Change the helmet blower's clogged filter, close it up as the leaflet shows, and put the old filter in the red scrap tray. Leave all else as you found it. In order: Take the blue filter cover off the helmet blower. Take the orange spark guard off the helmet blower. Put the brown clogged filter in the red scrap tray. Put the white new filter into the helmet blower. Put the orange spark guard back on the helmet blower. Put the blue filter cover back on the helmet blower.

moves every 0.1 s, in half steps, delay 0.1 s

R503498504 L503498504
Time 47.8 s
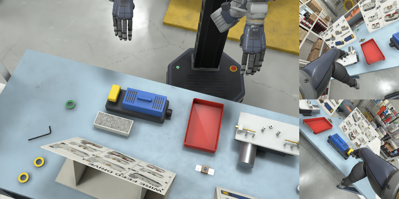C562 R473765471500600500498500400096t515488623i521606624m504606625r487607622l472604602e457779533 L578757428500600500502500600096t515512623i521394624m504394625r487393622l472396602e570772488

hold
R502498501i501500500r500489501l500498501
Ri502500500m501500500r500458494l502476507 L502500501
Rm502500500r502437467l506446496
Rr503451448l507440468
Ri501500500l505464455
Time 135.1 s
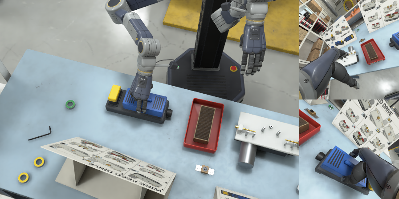C562 R490808410500600501474501403068t515506625i523589625m506589625r490542556l478542551e460777503 L578757427500600500502500600096t515512623i521394624m504394625r487393622l472396602e570772488

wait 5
Rt502542491r500501500
hold
hold
hold
hold
R501498503t501533495i499483499m500483497
Rt500511500i500494500m500494500
Rt500499500i500501500m500501500
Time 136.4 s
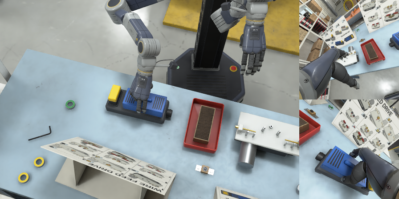C562 R490808410500600501474501403068t515505624i523588625m506589625r490543556l478542551e460777503 L578757427500600500502500600096t515512623i521394624m504394625r487393622l472396602e570772488

Rt500498500i500502500m500502500
Rt500498500i500503500m500503500
Rt500497500i500504500m500504500
Rt500489499i500511500m500511500r500498503l500499504
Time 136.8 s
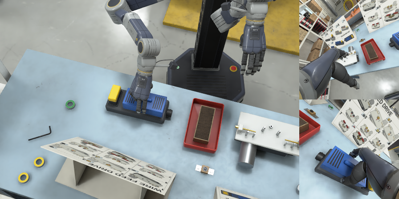C562 R490808410500600501474501403074t515502624i524591625m506591625r490543556l478542551e460777502 L578757427500600500502500600096t515512623i521394624m504394625r487393622l472396602e570772488

Rt500487499i500513499m500512500r500497504l500499503
Rt500492499i500507499m500508500r500498506l501498505
R504498502i500501500l500500503
Rr500500502l500500503
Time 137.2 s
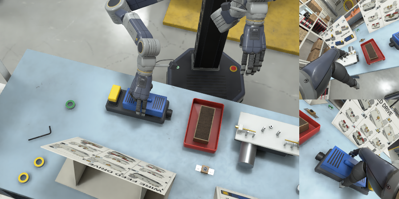C562 R490808410500600501474501403096t515489623i524604625m506604625r490540561l478540555e460777502 L578757427500600500502500600096t515512623i521394624m504394625r487393622l472396602e570772488

Rr500500502l500500502
Rr500500502
Rr500500502l500500501
Rr500500502l500500501
Rl501499502
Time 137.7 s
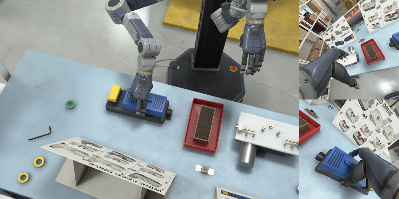C562 R490808410500600501474501403096t515490623i524604625m506604625r490540565l478540558e460777502 L578757427500600500502500600096t515512623i521394624m504394625r487393622l472396602e570772488

R504492502
R504484502
R504474502
R504464502
R503454504
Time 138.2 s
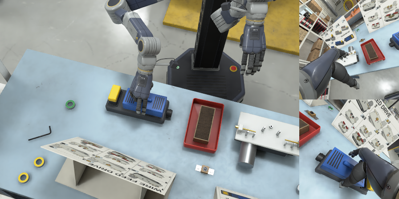C562 R490805410500600501474501403096t515490623i524604625m506604625r490540566l479539560e460775502 L578757427500600500502500600096t515512623i521394624m504394625r487393622l472396602e570772488

R503446504e495468491
R503432504
R499422506t500499500i500501500m500501500
R494420522
